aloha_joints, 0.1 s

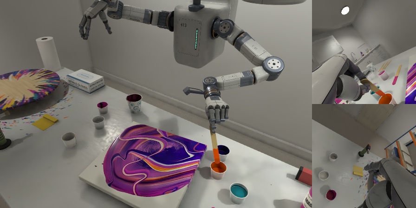R joints 107 51 -68 96 73 -104 52, 484 -233 407, 0 0 -100, 97 -23 0, 96, tips 15 -12 123, 21 106 124, 4 106 125, -13 107 122, -28 104 102. L joints 26 66 -57 120 -26 -85 100, 477 354 154, 55 42 -72, -58 -42 -70, 0, tips 15 -42 124, 16 -54 125, 6 -45 63, -10 -42 56, -22 -42 51. Torso joints 555. Camera 1089 591 683, -64 -53 -55, -63 78 -2
[0.461, 1.145, -1.000, 2.093, -0.448, -1.491, 1.749, 0.00, 0.015, -0.042, 0.124, 0.016, -0.054, 0.125, 0.006, -0.045, 0.063, -0.010, -0.042, 0.056, -0.022, -0.042, 0.051, 1.870, 0.887, -1.185, 1.684, 1.270, -1.810, 0.911, 1.00, 0.015, -0.012, 0.123, 0.021, 0.106, 0.124, 0.004, 0.106, 0.125, -0.013, 0.107, 0.122, -0.028, 0.104, 0.102, 0.555]

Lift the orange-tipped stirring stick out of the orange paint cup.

[0.463, 1.147, -0.997, 2.101, -0.445, -1.496, 1.744, 0.00, 0.016, -0.050, 0.121, 0.017, -0.046, 0.123, 0.006, -0.045, 0.063, -0.010, -0.041, 0.057, -0.021, -0.042, 0.051, 1.870, 0.887, -1.185, 1.683, 1.270, -1.810, 0.910, 1.00, 0.015, -0.012, 0.123, 0.021, 0.106, 0.124, 0.004, 0.106, 0.125, -0.013, 0.107, 0.122, -0.028, 0.104, 0.102, 0.555]
